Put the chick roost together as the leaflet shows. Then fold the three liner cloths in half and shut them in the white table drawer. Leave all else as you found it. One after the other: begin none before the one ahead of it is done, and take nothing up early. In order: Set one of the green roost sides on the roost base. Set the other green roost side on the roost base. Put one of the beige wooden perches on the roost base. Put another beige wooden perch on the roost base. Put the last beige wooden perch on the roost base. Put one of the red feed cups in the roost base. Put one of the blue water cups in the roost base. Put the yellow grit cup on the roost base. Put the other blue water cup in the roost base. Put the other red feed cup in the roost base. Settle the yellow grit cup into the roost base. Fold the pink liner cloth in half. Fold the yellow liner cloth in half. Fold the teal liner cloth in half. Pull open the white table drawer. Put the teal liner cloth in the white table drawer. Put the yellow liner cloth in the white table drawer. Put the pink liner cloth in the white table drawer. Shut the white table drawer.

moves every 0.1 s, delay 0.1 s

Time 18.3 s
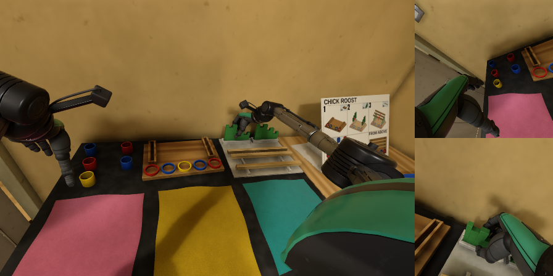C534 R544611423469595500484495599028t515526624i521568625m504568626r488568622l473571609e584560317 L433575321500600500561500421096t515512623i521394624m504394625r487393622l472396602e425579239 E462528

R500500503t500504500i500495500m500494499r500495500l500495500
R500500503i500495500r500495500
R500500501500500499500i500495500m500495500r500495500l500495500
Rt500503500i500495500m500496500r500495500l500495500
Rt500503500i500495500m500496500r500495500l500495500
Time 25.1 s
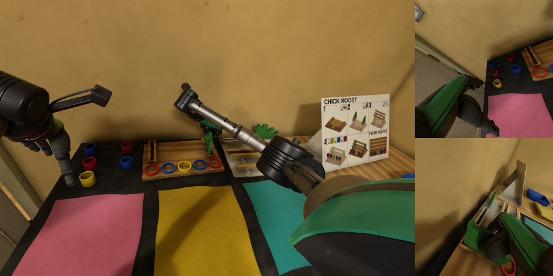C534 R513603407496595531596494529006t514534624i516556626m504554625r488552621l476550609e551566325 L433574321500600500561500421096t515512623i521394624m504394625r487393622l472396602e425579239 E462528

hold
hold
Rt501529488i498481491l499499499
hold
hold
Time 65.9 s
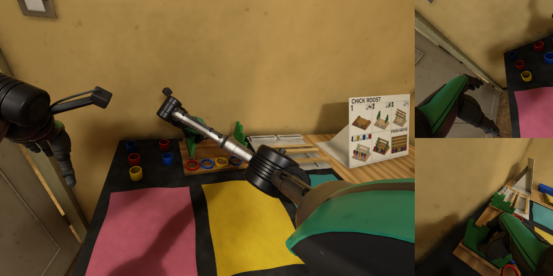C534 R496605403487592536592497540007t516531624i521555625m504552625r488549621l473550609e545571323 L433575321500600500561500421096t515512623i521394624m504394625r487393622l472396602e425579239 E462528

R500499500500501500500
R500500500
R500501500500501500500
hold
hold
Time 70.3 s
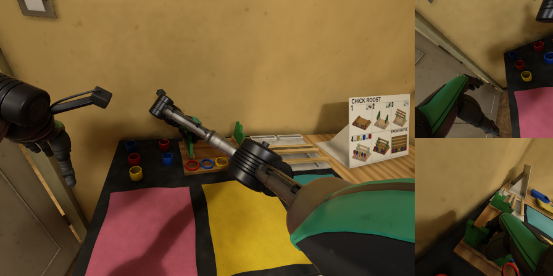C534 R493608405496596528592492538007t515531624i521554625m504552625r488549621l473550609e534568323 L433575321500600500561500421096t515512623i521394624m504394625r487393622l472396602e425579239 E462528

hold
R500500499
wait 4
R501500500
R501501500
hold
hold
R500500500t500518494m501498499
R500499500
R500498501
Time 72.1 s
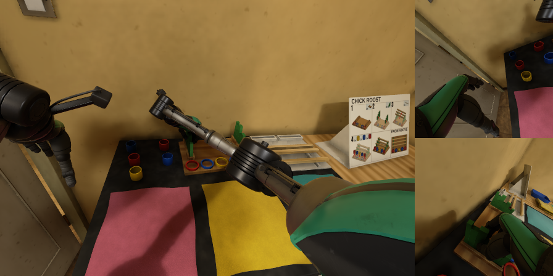C534 R493608405496596528592492538007t515531624i521554625m505552625r488549622l473550609e534568323 L433575321500600500561500421096t515512623i521394624m504394625r487393622l472396602e425579239 E462528

R500501500502500500500
R501502500503500500500
R501503500503500501500
R500503499503500501500
hold
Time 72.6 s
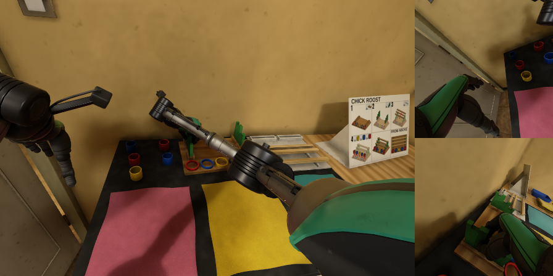C534 R493608405496595531592491538007t515531624i521554625m505552625r488549622l473550609e535569323 L433575321500600500561500421096t515512623i521394624m504394625r487393622l472396602e425579239 E462528

hold
R500501501
hold
hold
R500501500501500501500t501517495r501496498
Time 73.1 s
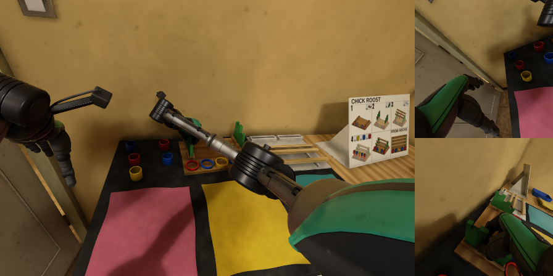C534 R493609405496594532592491538007t515531624i521554625m505552625r488549622l473550609e536569323 L433575321500600500561500421096t515512623i521394624m504394625r487393622l472396602e425579239 E462528

R500502500502500501500
R501502499503500501500
R500502499503500500500
R500502499503500500500
R500502499503500501500
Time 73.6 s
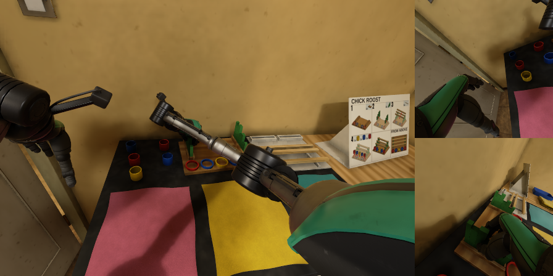C534 R493609404495593536592490538007t515531624i521554625m505552625r488549621l473550609e537571322 L433575321500600500561500421096t515512623i521394624m504394625r487393622l472396602e425579239 E462528

R501503499
hold
R500503500
R500504500
R500505500
R500506500500500500500
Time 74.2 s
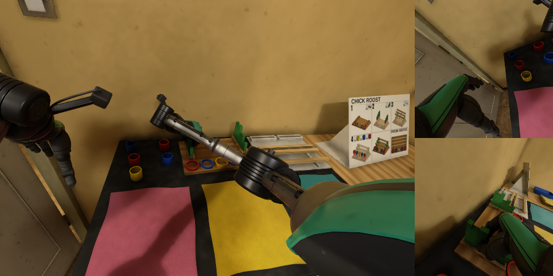C534 R493610404494592538592490538007t516531624i521554625m505552625r488549621l473550609e539572322 L433575322500600500561500421096t515512623i521394624m504394625r487393622l472396602e425579239 E462528

R500507500
R500500501
hold
hold
hold
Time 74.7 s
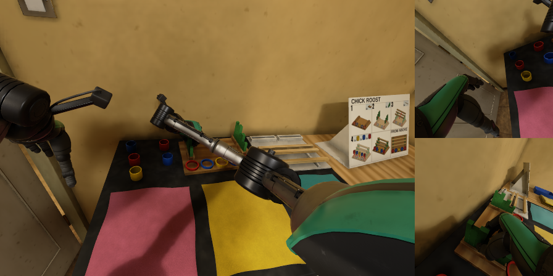C534 R494610404494592538592490538007t515531624i521554625m505552625r488549621l473550609e539572322 L433575321500600500561500421096t515512623i521394624m504394625r487393622l472396602e425579239 E462528

hold
Rt501518495m500498500
R500501500t501511497i499494498m500499500r500498499
R500500500t500502500i500499500m500499500r500499500
R500500499t500499500i500501500m500501500r500501500l500501500
Rt500498500i500501500m500502500r500502500l500502500
Rt500498499i500502499m500503499r500503500l500503500
R500500500t500498499i500502499m500503499r500503500l500503500
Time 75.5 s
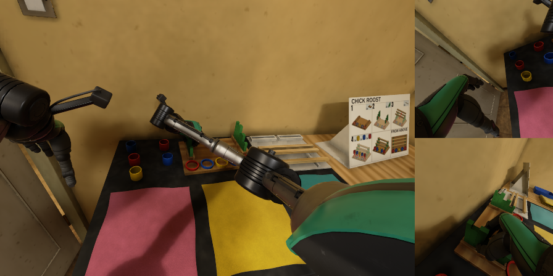C534 R494610404494592538592490538011t516529625i521556625m505554626r488551622l473551609e539572322 L433575321500600500561500421096t515512623i521394624m504394625r487393622l472396602e425579239 E462528

Rt500494500i500510500m500510500r500510500l500510500
Rt500492500i500513501m500511500r500514500l499515500
Rt499495500m500512500l500516500
Rt499500500r500509500l500510500
Rr500506500l500506500
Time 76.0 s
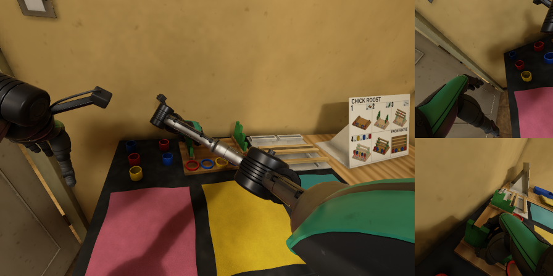C534 R493610404494592538592490538032t515522624i521569626m504568625r488566622l473568609e539572322 L433575321500600500561500421096t515512623i521394624m504394625r487393622l472396602e425579239 E462528

R500498500
R500493500
R501486500
R501479499
R500475499
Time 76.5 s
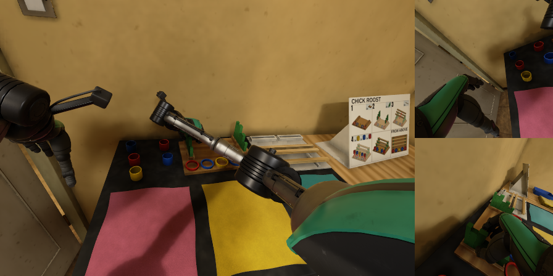C534 R494606404494592538592490538031t515524624i521570626m504570625r488571622l473572609e539572322 L433575321500600500561500421096t515512623i521394624m504394625r487393622l472396602e425579239 E462528

R500474500
R500474500
R500474500
R500477500
R500481500
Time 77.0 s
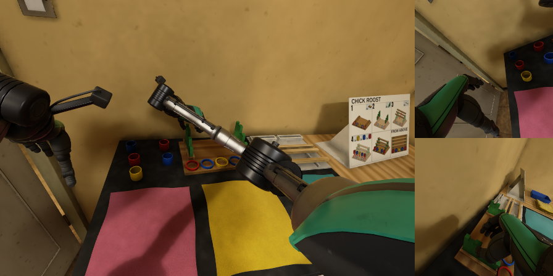C534 R493593404494592538592491538031t515524624i521570626m504570625r488571622l473572609e539568324 L433575321500600500561500421096t515512623i521394624m504394625r487393622l472396602e425579239 E462528

R500487500
hold
R500498500
hold
R500499499
hold
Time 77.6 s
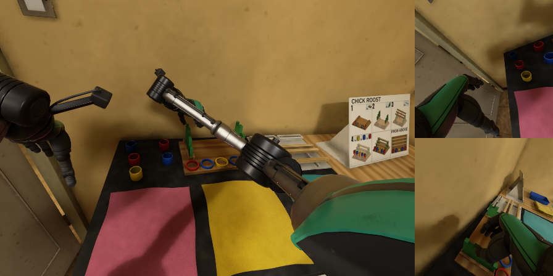C534 R493589404494592538592490538031t515524624i521570626m504570625r488571622l473572609e539566325 L433575321500600500561500421096t515512623i521394624m504394625r487393622l472396602e425579239 E462528

hold
R510500499500497499500t500497500i500503499m500503500r500503500l500503500
R521500499499493498500
R534501498498489497500i500503500e546503500
R542501496498486496500
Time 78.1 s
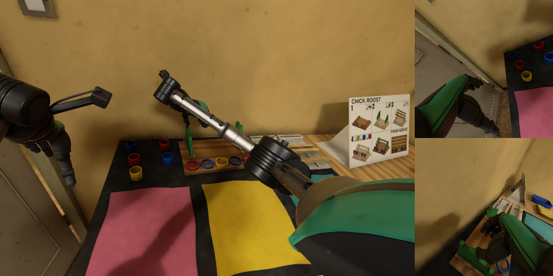C534 R499589403493593537589489543036t515521624i521572625m504572625r488573622l473575610e544567325 L433575321500600500561500421096t515512623i521394624m504394625r487393622l472396602e425579239 E462528

R547501495498484496500
R547500495497483496500
R546500495497484496500
R546500495497484496500
R546500495497484496500
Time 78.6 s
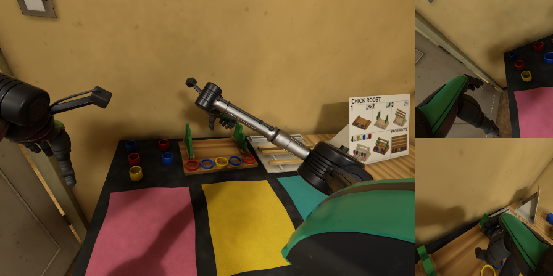C534 R522589401490595531573485567037t515521624i521573625m504573625r488574622l473575609e574565321 L433575321500600500561500421096t515512623i521394624m504394625r487393622l472396602e425579239 E462528

R547500496497483496500
R546500496497483496500
R546499495497484496500
R546499495497484496500e531430471
R546499496498484496500e520436472
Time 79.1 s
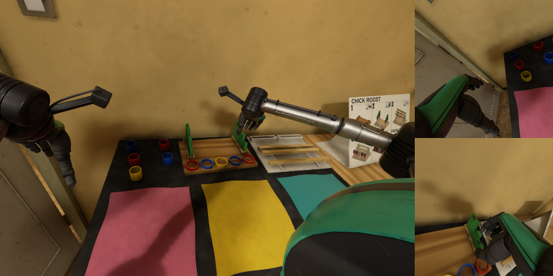C534 R546590398490597524549484586037t515521624i521573625m504573625r488574622l473575609e600543309 L433575321500600500561500421096t515512623i521394624m504394625r487393622l472396602e425579239 E462528

R548499496498484496500
R548499496497484496500
R548500496497484496500
R546500496497484496500
R546500496498484496500
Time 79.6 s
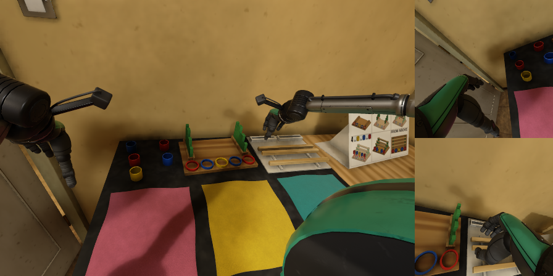C534 R570591396491598516520486597037t515521624i521573625m504573625r488574622l473575609e607517295 L432575322500600500561500421096t515512623i521394624m504394625r487393622l472396602e425579239 E462528

R545500496498483496500
R546499496498484496500e508502487
R545499496498485495500e516520485
R544501496497484496500e518530486
R542502496497483496500
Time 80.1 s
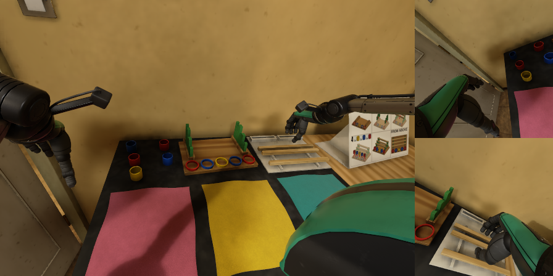C534 R594590394495599510492489599037t515521624i521573625m504573625r488574622l473575609e610514287 L433575321500600500561500421096t515512623i521394624m504394625r487393622l472396602e425579239 E462528

R535501496498485496500
R526501496499489497500
R515500497499494498500
hold
hold
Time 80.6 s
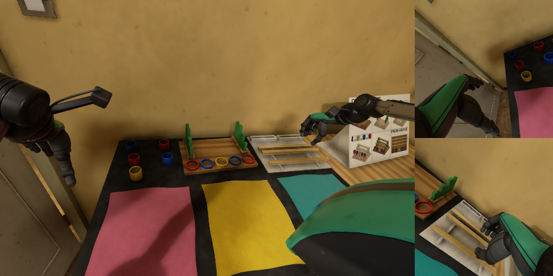C534 R608591392498600507473493596037t515521624i521573625m504573625r488574622l473575609e615525285 L433575321500600500561500421096t515512623i521394624m504394625r487393622l472396602e425579239 E462528

hold
R500506501
R501514501500499500500
R501524501
R502530500500499500500
R502534500500499499500
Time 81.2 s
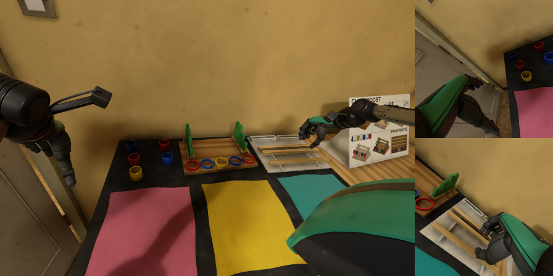C534 R608596392498600507472493596037t515521624i521573625m504573625r488574622l473575609e614527286 L433575321500600500561500421096t515512623i521394624m504394625r487393622l472396602e425579239 E462528

R502533500501498499500
R501529500
R501524499
R501520499
R500518500
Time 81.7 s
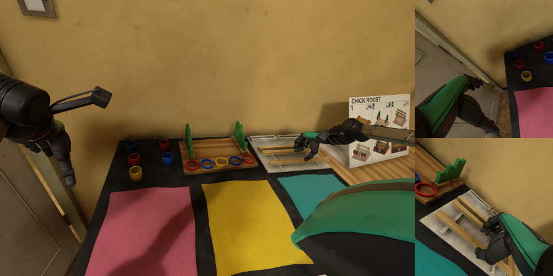C534 R609612392498600507470493595037t515521624i521573625m504573625r488574622l473575609e614533290 L433575321500600500561500421096t515512623i521394624m504394625r487393622l472396602e425579239 E462528

R500514500
R500510500
hold
hold
hold
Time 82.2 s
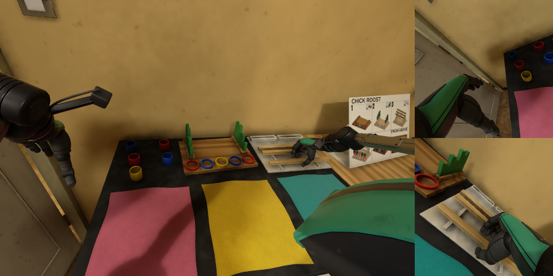C534 R609619392498600507470493595037t515521624i521573625m504573625r488574622l473575609e613535292 L433575321500600500561500421096t515512623i521394624m504394625r487393622l472396602e425579239 E462528

hold
Rt500503500i500497500m500498500r500497500l500498500
R500500500t500505500i500495500m500496500r500495500l500496500
Rt500505500i500495500m500496500r500495500
Rt500504500i500495500m500496500r500495500l500496500
R500500500t500504500i500495500m500496500r500495500l500495500
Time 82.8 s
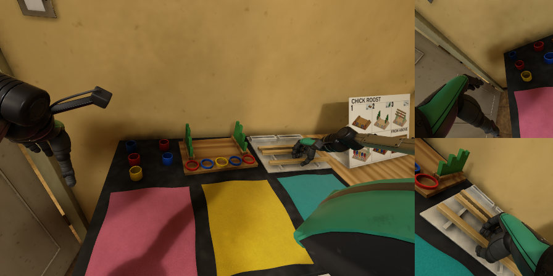C534 R609619392498600507470493595028t515525624i521568625m504569625r488569622l473571609e613535292 L433575321500600500561500421096t515512623i521394624m504394625r487393622l472396602e425579239 E462528

Ri500495500m500496500r500495500l500495500
Rt500504500i500495500m499496500r500495500l500495500
Rt500504500i500495500m499496500r500495500l500495500
Rt500504500i500495500m500496500r500495500l500494500
Rt500504500i500494500m500496500r500495500l500494500
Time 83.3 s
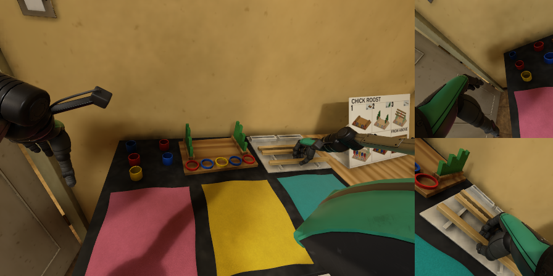C534 R609619392498600507470493595016t515531624i521561626m504563625r488561622l473564610e613535292 L433575321500600500561500421096t515512623i521394624m504394625r487393622l472396602e425579239 E462528

Rt500499500i500499499m500496500r500495500l500494500
Rm500496500r500494500l500494500
Rm500495500r500494500l500494500
Rm500495500r500500499
Ri499501501m500495500r500501499
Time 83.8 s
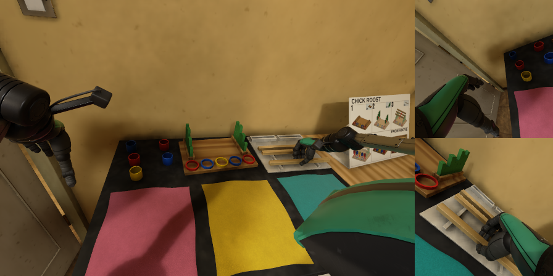C534 R609619392498600507470493595015t515529625i522560625m504556625r487554622l473554610e613535292 L433575321500600500561500421096t515512623i521394624m504394625r487393622l472396602e425579239 E462528

Rt500507499i499500500m500500499r500500499l500502500
Rt501514497i499496499m500499499
Rt502519494i500492497m501497497
Rt501517494i500492497m501494497r501497499
Rt501517495i500490497m501492497l500499500
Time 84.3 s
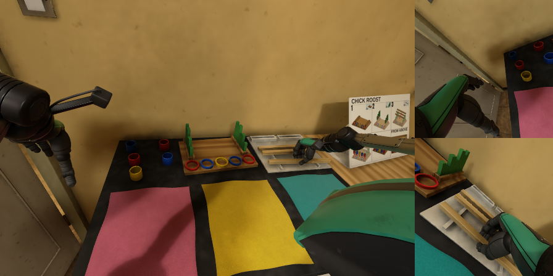C534 R609619392498600507470493595011t516532624i521560625m504557625r487555622l473555610e613535292 L433575321500600500561500421096t515512623i521394624m504394625r487393622l472396602e425579239 E462528

hold
Rt500517495
Ri499491497
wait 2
R500497499
R500494500
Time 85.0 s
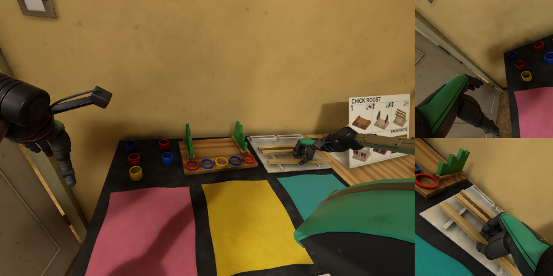C534 R609619392498600507470493595011t516532625i521559625m504556626r488554621l473554610e613535292 L433575321500600500561500421096t515512623i521394624m504394625r487393622l472396602e425579239 E462528

R500489500
R500485499
R500477499
R500471500
R500473500
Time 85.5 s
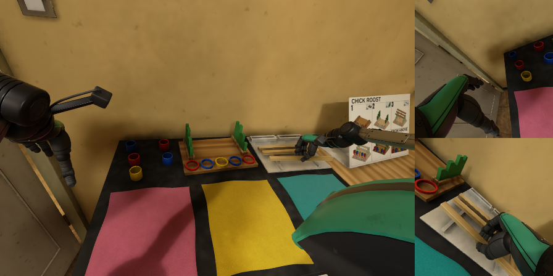C534 R609612392498600507470493595011t516532625i520559625m504556626r488554621l473554610e614533290 L433575321500600500561500421096t515512623i521394624m504394625r487393622l472396602e425579239 E462528

R500479500
R500489500
hold
Rt499517494m500492496
hold
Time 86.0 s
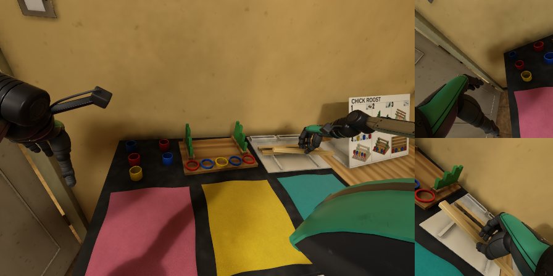C534 R609604392498600507470493595011t516532625i520559625m504556626r488552621l473554610e614530288 L433575321500600500561500421096t515512623i521394624m504394625r487393622l472396602e425579239 E462528

hold
R495499500499499499500
R489498500
R482497500500498498500
R478497500500497496500
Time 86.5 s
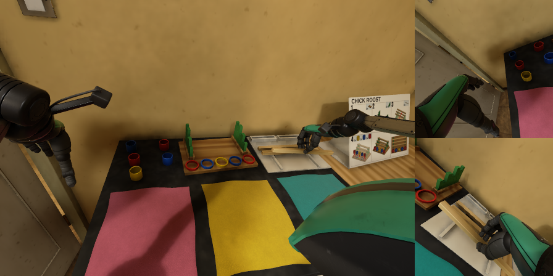C534 R607604392499600506469494595011t516532624i520559625m504556626r488552621l473554610e614529288 L433575321500600500561500421096t515512623i521394624m504394625r487393622l472396602e425579239 E462528

R475497501500497496500
R474497501499497496500
R475497501499497496500t498516495i500492497
R476498501499497496500
R480498500500497497500
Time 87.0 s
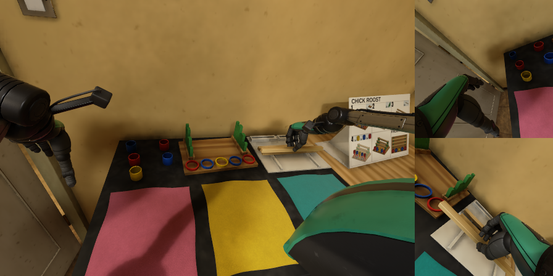C534 R595602393506600506464497593011t516532624i520559625m504557626r488552621l473554610e612526290 L433575321500600500561500421096t515512623i521394624m504394625r487393622l472396602e425579239 E462528

R485498500
R492499499
hold
hold
R500499500
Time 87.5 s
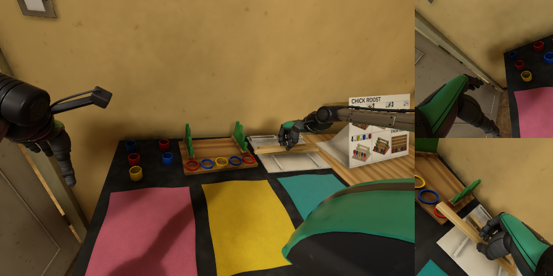C534 R589602393508599506461498592011t515532624i521559625m504557626r488552621l473554610e612525291 L433575321500600500561500421096t515512623i521394624m504394625r487393622l472396602e425579239 E462528

R498499500
R490499500
R480499499
R467498498499499499500
R458497498
R453497498t500517495i500493498m501491495
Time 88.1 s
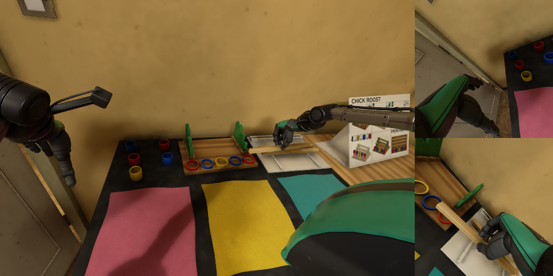C534 R581602393509599505461498592011t515532624i521559625m504557626r488552621l473554610e611525293 L433575321500600500561500421096t515512623i521394624m504394625r487393622l472396602e425579239 E462528

R452497498
R451497498
R451497498501499500500
R451496498
R451496498500499500500
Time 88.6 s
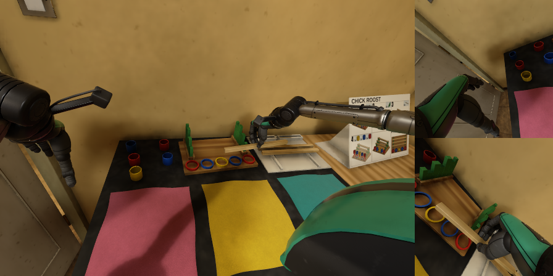C534 R557600392509599505460499592011t515532625i521559625m505557626r488552621l473554610e608529299 L433575321500600500561500421096t515512623i521394624m504394625r487393622l472396602e425579239 E462528

R452497498
R453497499
R461498503
R469499507
R476500510
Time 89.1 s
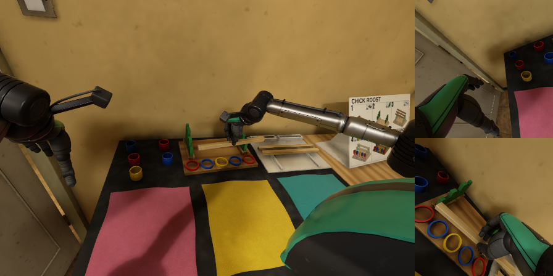C534 R533599391509599505460499592011t515532625i521559625m505557626r488552621l473554610e601542309 L433575321500600500561500421096t515512623i521394624m504394625r487393622l472396602e425579239 E462528

R480501512
R485501511
R489501508501499500500
R494500503
hold
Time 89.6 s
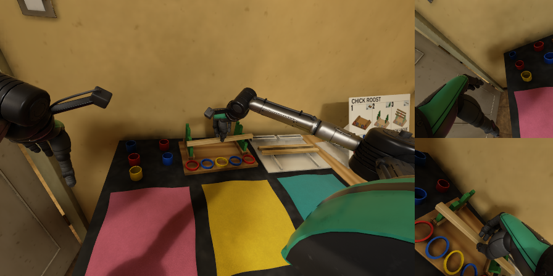C534 R523600396509599505459499591011t515532625i521559625m505557626r488552621l473554610e592551314 L433575321500600500561500421096t515512623i521394624m504394625r487393622l472396602e425579239 E462528

hold
R500499500
hold
R499500501500502501500
R499501502500503501500
R498502502500503501500
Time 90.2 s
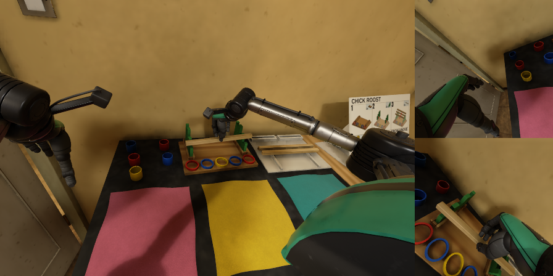C534 R523600397509599506460498592011t515532625i521559625m505557626r488552621l473554610e592551315 L433575321500600500561500421096t515512623i521394624m504394625r487393622l472396602e425579239 E462528

R498502502501503500500
R498502502501503500500
hold
R499500502
R500500502
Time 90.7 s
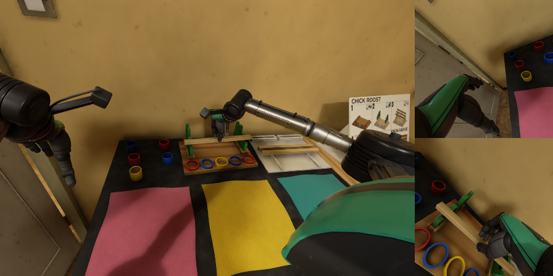C534 R522601398508599506464497593011t515532625i521559625m505557626r488552621l473554610e591553315 L433575321500600500561500421096t515512623i521394624m504394625r487393622l472396602e425579239 E462528

R500501502
R500501503
Rt501517494
hold
hold
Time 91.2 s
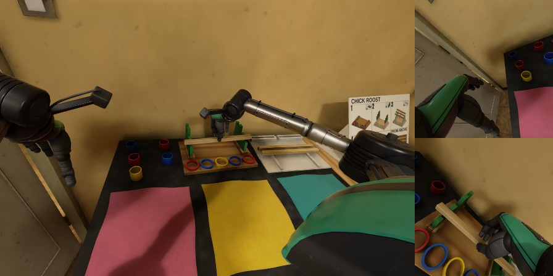C534 R522601399508599506464497593011t515531625i521558625m505556625r488552621l473554610e590553316 L433575321500600500561500421096t515512623i521394624m504394625r487393622l472396602e425579239 E462528

hold
R500501500
R500502500
R500503500
R500504500
R500504500
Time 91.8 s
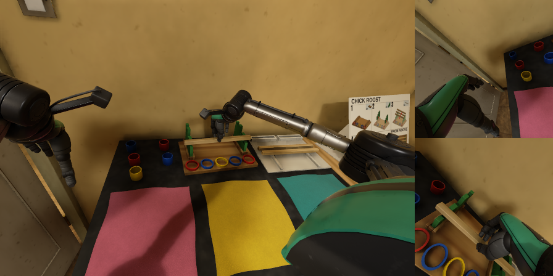C534 R522602399508599506464497593011t515531624i521558625m505556625r488552621l473554610e590553316 L433575321500600500561500421096t515512623i521394624m504394625r487393622l472396602e425579239 E462528

R500504500
R500504500
R500504500
R500503500
R500503500
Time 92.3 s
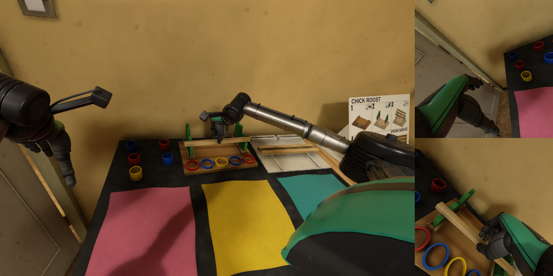C534 R522604399508599506464497593011t515531624i521558625m505556625r488552621l473554610e590554316 L433575321500600500561500421096t515512623i521394624m504394625r487393622l472396602e425579239 E462528

R500504500
R500504500
R500504500
R500503500
R500503500
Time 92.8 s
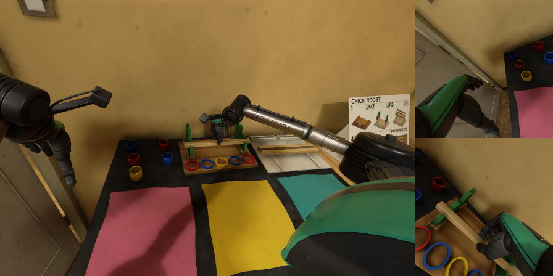C534 R522605399508599506464497593011t515531624i521558625m505556625r488552621l473554610e590554316 L433575321500600500561500421096t515512623i521394624m504394625r487393622l472396602e425579239 E462528

R500503500
R500504500
R500506500
R500500500
hold
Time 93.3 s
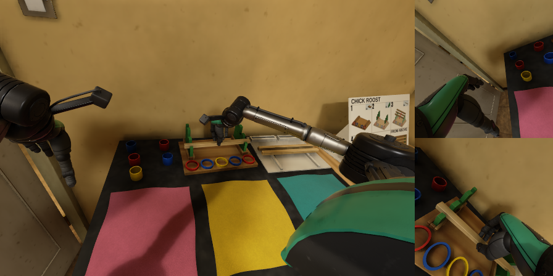C534 R522606399508599507464497593011t515531624i521558625m505556625r488552621l473554610e590554316 L433575322500600500561500421096t515512623i521394624m504394625r487393622l472396602e425579239 E462528

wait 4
Rt501514496i500495498m500493497
Rt500505499i500498499m500497499
Rt500499500i500501500m500501500
Rt500499500i500501500m500501500r500502500l500502500
R500500500t500499500i500502500m500502500r500503500l500503500
